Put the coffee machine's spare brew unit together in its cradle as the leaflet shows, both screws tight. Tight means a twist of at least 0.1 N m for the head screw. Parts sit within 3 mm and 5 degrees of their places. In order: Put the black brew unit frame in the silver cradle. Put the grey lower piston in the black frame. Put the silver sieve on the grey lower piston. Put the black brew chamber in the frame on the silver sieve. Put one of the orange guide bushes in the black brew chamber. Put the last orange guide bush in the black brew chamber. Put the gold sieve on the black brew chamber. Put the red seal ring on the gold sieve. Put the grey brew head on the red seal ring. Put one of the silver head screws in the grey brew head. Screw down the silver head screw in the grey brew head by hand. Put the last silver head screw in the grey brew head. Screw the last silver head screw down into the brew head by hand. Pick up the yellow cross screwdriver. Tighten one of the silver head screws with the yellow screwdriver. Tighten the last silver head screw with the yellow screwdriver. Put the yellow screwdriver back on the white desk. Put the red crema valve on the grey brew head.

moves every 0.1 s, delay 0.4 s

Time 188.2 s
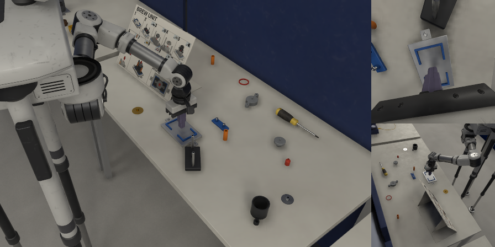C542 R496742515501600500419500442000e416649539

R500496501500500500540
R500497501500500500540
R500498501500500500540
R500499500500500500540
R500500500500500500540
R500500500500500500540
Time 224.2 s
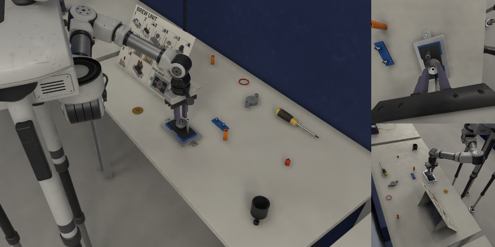C542 R496731515500600500419500442022e413643537

R538488445500515500540
R541496441500516500540
R542501440500518500533
R541503440499519500500
R540505440499520500500
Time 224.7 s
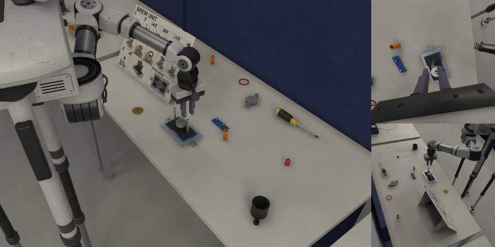C542 R504719503501600500412501452024e423636537

R539508441500520500500
R539508441500520499500
R539508441500520499500
R540507441499519499500
R541507441500518500500
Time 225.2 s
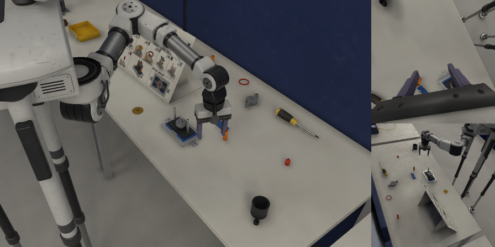C542 R524719473500600500402500481072e458638532

R541508444500517500500
R538509448500515499500
R532511456499511499500
R525513464499508499500
R516515476500505499500
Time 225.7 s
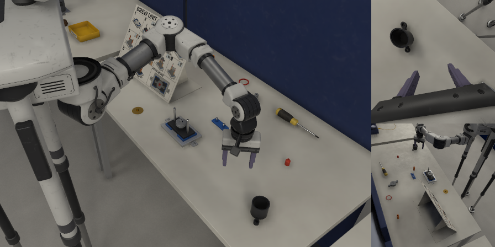C542 R543722443500600500401500515072e490644514

R509514486500503499500
R503511494
R501507499
R500505501
R500504501
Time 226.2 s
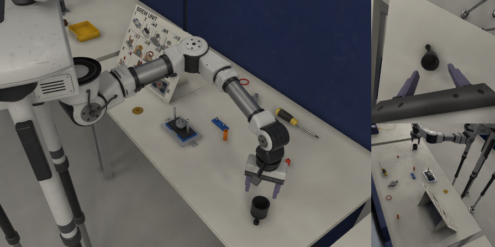C542 R557728422500600500406500533072e506651495

hold
hold
hold
R500509500
R500519500
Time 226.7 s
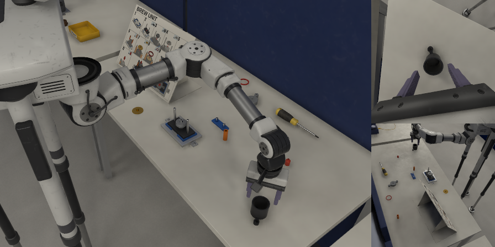C542 R558732421500600500406500534072e507653493

R500524500
R500520501
R499515501
R499511500
R500507500
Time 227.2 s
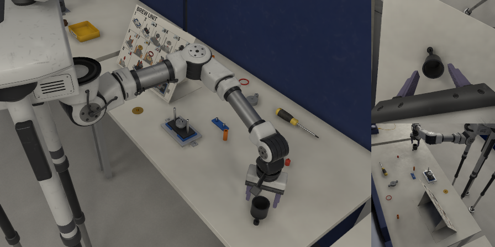C542 R558737421500600500406500534072e508655493

R500504500
hold
R500501500
R500500500500500500460
R500500500500500500460
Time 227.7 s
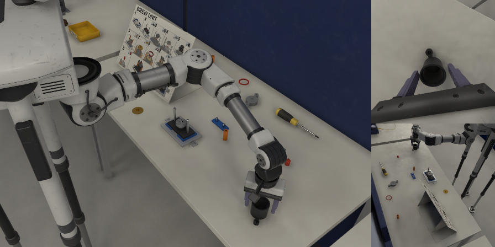C542 R558743421500600500406500534072e508659492

R500500500500500500460
R500500500500500500460
R500500500500500500460
R500500500500500500490
R500500500500500500490
R500500500500500500490
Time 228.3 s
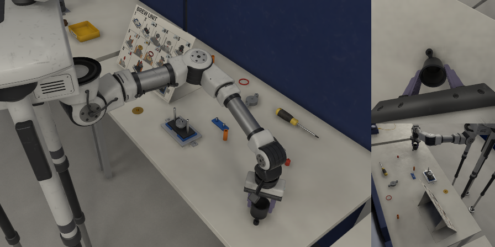C542 R558744421500600500406500534054e508659492

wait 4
R500494501
R500486501
R498478503500499500500
R494473507500498500500
R488468516500495501500
R481465527500493501500
R473468540500489500500
R467475550500486500500
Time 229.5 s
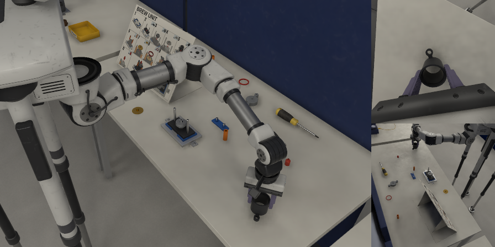C542 R557738422500600500406501533054e507657493

R463482556500483501500
R462486558500482501500
R461489559500481501500e441489543
R459491560500480501500
R459492559500480501500
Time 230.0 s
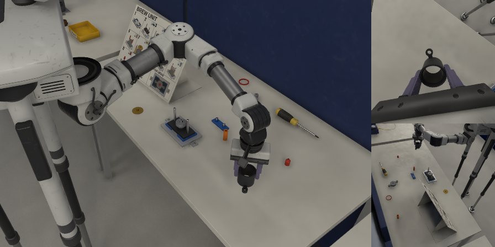C542 R545723440501600500401501516054e495646509

R460492559500480500500
R461492559500480500500
R460491560500480501500
R459492560500482501500
R459493559500483501500
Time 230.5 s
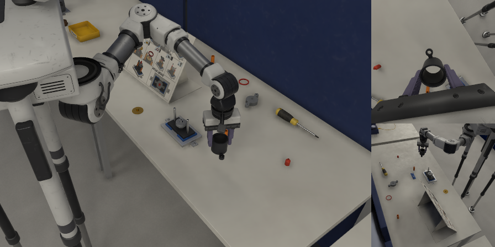C542 R526718469500600499401500483054e466639529

R462495555501485500500
R466497549501488500500
R473502539501491500500
R481506530500493501500
R489509519500496501500
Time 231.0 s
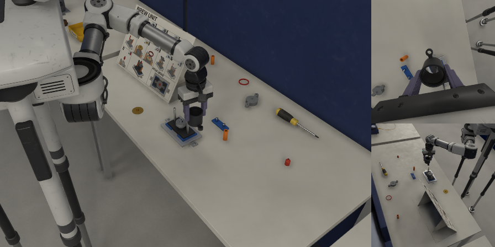C542 R506714499500600499412500453054e429635536

R494510511500498500500
R498509504
R499507500
R501505499
R501504499
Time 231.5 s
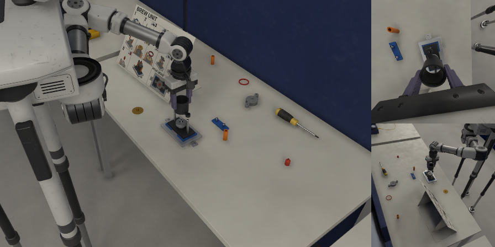C542 R496716515500600499419500442054e410636535

hold
hold
hold
R500501500
R500503500500499500500
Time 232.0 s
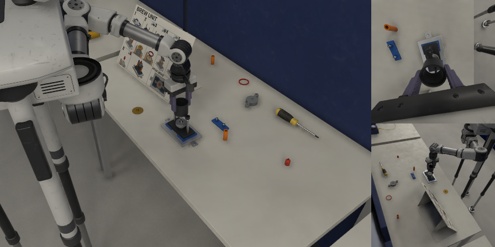C542 R496719516501600500419500441054e410637535

R500503500
R500503499
R500503500
R500503500
R501503501
hold
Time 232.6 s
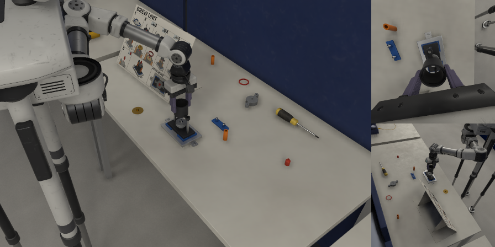C542 R496720516501600500419500441054e410638535

R500501500
hold
hold
R500508500
R499515500
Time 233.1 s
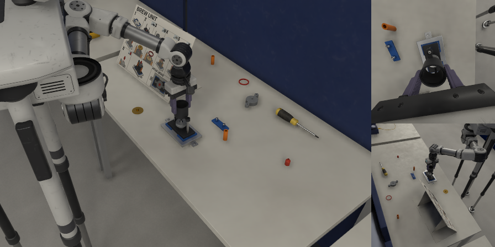C542 R496721516500600500419500441054e411638536

R500520500
R501521500
R501521500
R501520500
R501517500
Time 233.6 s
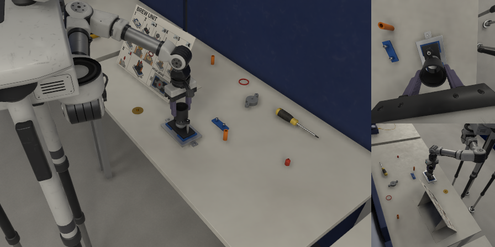C542 R495725516501600500419500441054e411640536

R500513500
R500508500
R500505500
hold
R500501500
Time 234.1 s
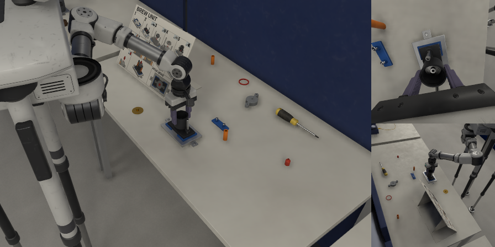C542 R496735516500600500419500441054e413645538

hold
hold
R500500500500500500515
R500500500500500500511
hold
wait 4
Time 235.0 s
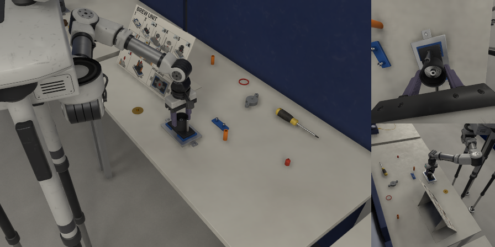C542 R496737516501600500419500441054e414646538

hold
R500495500
R500488500
R501482500
R503478499
R509473497
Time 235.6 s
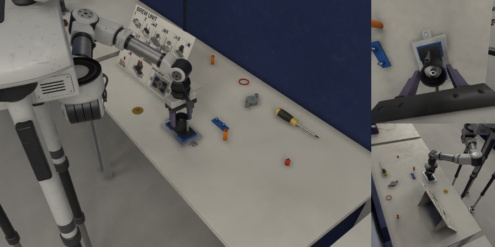C542 R496737516501600500419500441065e414646538

R518471495500500500469
R532475492
R545484489
R552496488500501500500
R554505488500501500500
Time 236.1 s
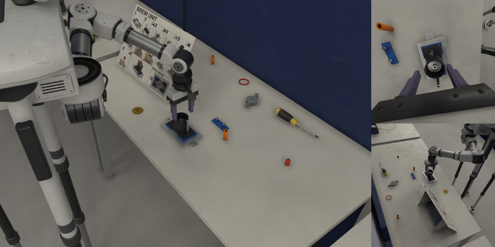C542 R498726515501600500419501441065e413641537

R551512488
R548515487
R540518490
R531518493
R519517496
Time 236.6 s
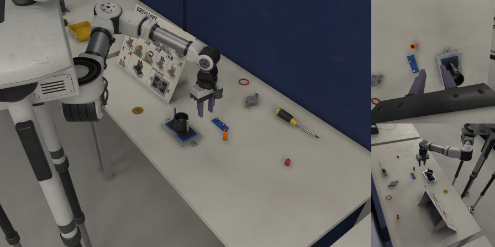C542 R521722509500600500419500441034e435640538

R511514498
R505511499
R502508500
R500506500
R500504501
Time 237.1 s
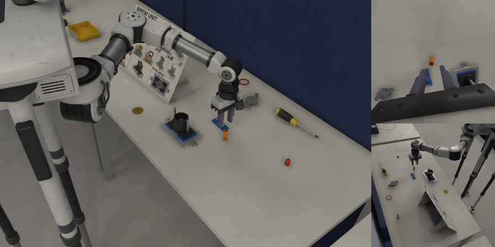C542 R537730505500600500419500441034e455647535

R500502500
R500501500
hold
hold
R501507499
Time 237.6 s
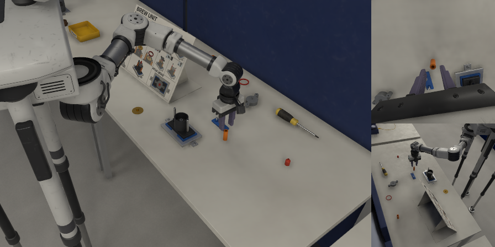C542 R538734505500600500419500441034e456650535

R501514499
R501516499
R501513500
R500510501
R499508500
R499505500
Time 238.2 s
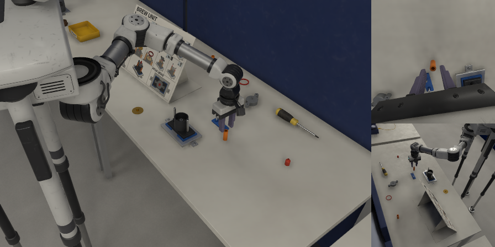C542 R538736505500600500419500441034e457651535

R500503500
hold
hold
R500500500500500500466
hold
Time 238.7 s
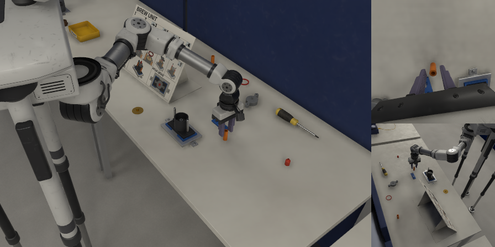C542 R538741505500600500419500441034e458654535

hold
hold
hold
hold
hold
hold
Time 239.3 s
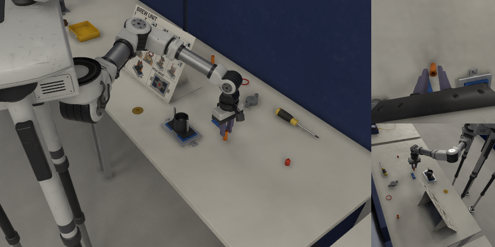C542 R538742505500600500419500441017e458654535

R499493501
R497486502
R491480504
R483479505
R472475510e468486506
R463471514
R456470518
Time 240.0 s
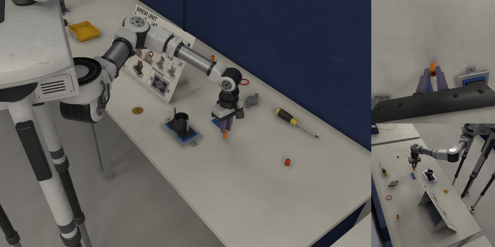C542 R537738505501600500419500441015e457652535

R453471519
R451474518
R450476518
R451479517
R454482516
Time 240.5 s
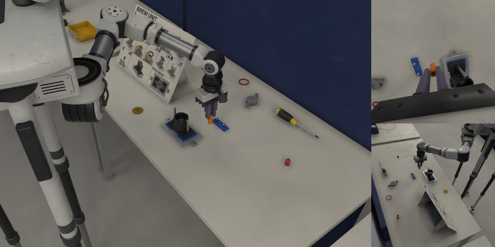C542 R521725512501600500419501441015e440644538

R462489513
R470495511
R480502508
R487506505
R494508502
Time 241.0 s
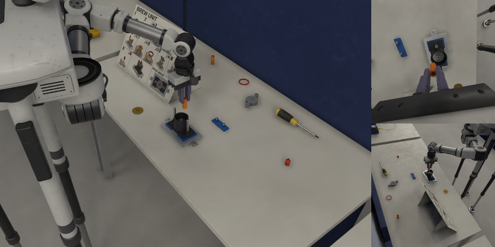C542 R497714520501600500419501441015e412636535

R499507501
R501505500
R501504500
hold
hold
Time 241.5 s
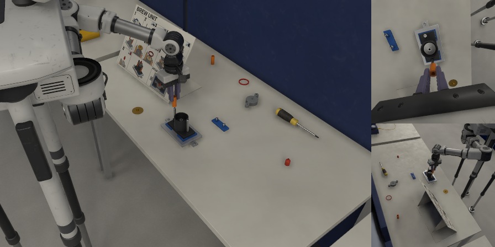C542 R489715523500600500419500441015e401636532

hold
R500500501
R500501502
R500502502
hold
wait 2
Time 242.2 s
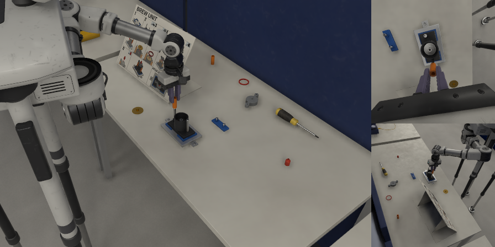C542 R490717523500600500419500441015e402637533

hold
R501500500
hold
R500502500
R500503500
R500504500
R501503500
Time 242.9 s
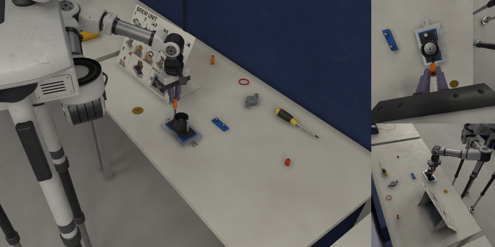C542 R490717524500600500419500441015e402637533

R500503500
R500503500
hold
hold
hold
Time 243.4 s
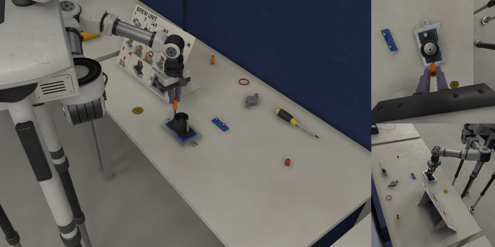C542 R490719524500600500419500441015e402638533

R501508500
R501517500
R500523500
R500523500
R500520500
R500516500
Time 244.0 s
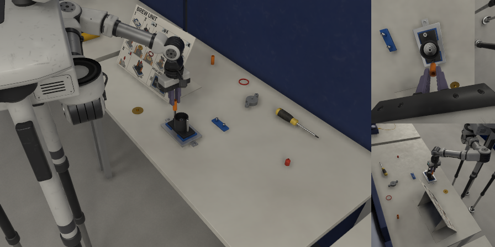C542 R490721524500600500419500441015e403638533

R500511500
R500507500
R500503500
hold
hold
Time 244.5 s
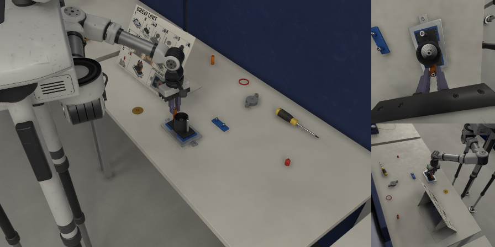C542 R490731524500600500419500441015e404644535

R500501500500500500515
R500501500500500500511
hold
hold
hold
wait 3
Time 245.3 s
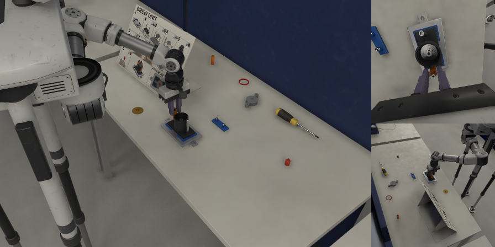C542 R490732524500600500419500441026e405645535

R500493500
R500486501
R503482502
R508481504
R517478508
R524474511500500500508
R532470516
R539468520
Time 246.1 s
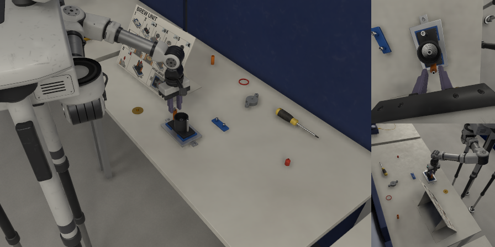C542 R490728524500600500419500441026e404642535

R543469521
R543471520500501500500
R542471520
R542471521
R541472520
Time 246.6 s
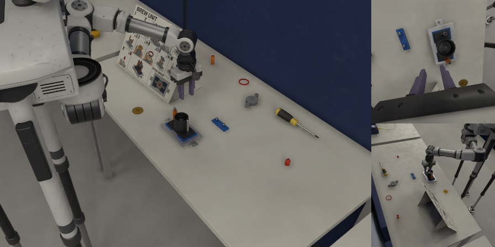C542 R503715531500600500419500441034e414638536

R539474518
R533478515
R527483513
R518489510
R512493506
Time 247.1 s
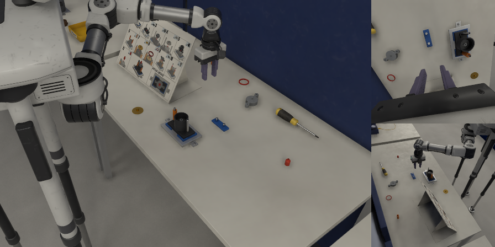C542 R524700540500600499418500442034e434635536

hold
R502499501
hold
hold
B500501500
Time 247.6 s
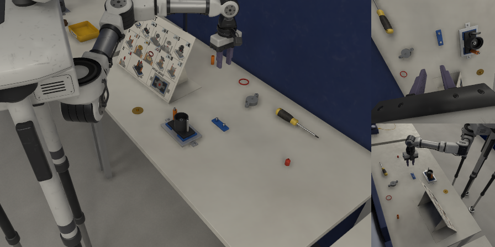C542 R536692546500600499418500442034e447634534

B500504500
B501509500
B501515500
B502521500
B503526500
B504530500
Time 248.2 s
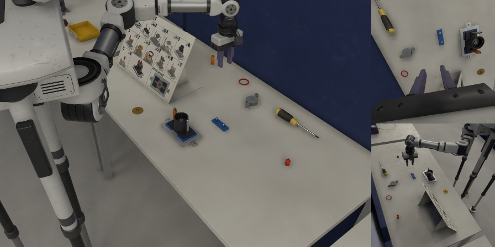C542 R537692547500600500418500442034e447634534

B504533500
B504537501
B504540501
B504543500
B504544500
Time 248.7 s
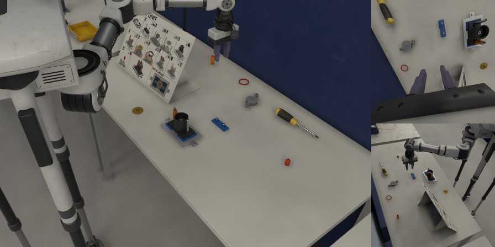C542 R534692559500600500418500442034e445634545

B505546500
B505547501
B505547500
B505546500
B505545500
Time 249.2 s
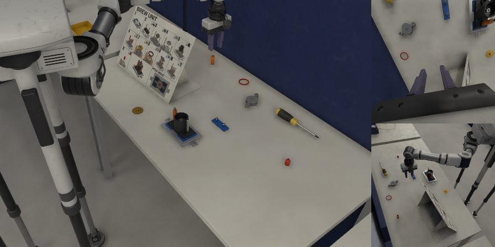C542 R529692579500600500419500442034e440634565

B505543501
B504541501
B504538500
B504535500
B503531500
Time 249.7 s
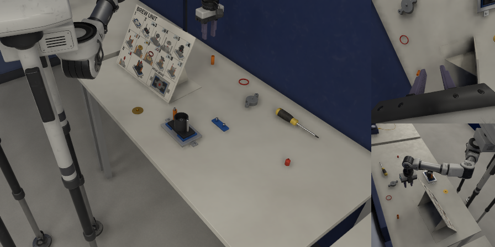C542 R524692602500600500419500442034e435634587

B503527500
B502522500
B502517500
B501512500
B501507500
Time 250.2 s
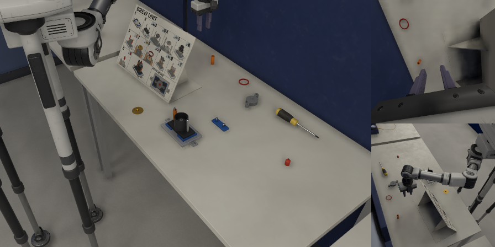C542 R520692620500600500419500442034e430634606

hold
hold
hold
R505507505
R512515511
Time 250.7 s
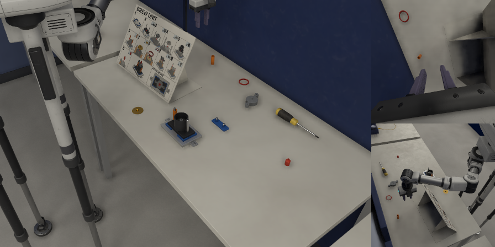C542 R518692627500600500419500442034e428634614

R520525517
R524530521
R525532522
R523531520
R518528516
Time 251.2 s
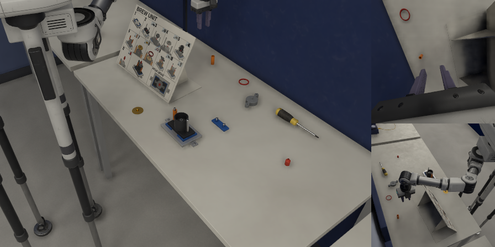C542 R521696629500600500419500442034e431636614

R513524512
R508518507
R505514503
R502510502
R500507501
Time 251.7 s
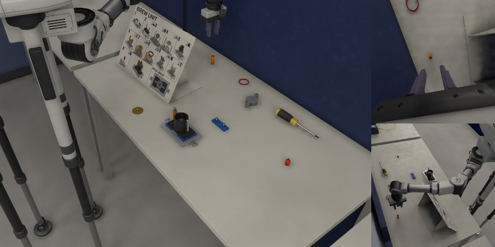C542 R532711638500600499419500442034e445647612

R500505501
hold
R500502500
hold
hold
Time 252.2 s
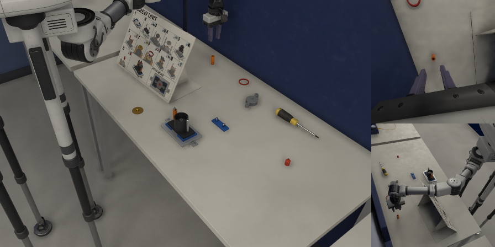C542 R534716640500600500419500442034e448651611

hold
Re501495499
R500500500500501500500e503486497
Re505477494
Re507474492
Re508476491
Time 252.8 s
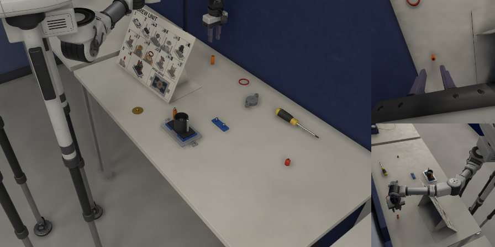C542 R534717640500600500419500442034e448652611

Re509478490
Re510479489
Re510480488
Re511481487
Re510485488
